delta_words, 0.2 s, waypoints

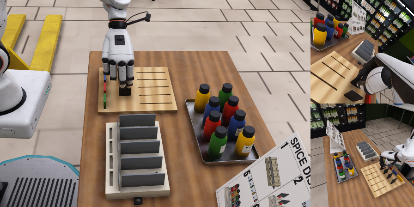R -68 725 957, 0 100 -5, 14 -5 -99, 1, tips 21 55 177, 34 77 178, 9 76 178, -14 57 93, -30 56 84. Base. Camera 1644, 4 65 76, 100 -6 0

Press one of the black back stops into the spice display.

R up 2 close 1t503529489i497488495m498487493r500500493l501501494 B500500500
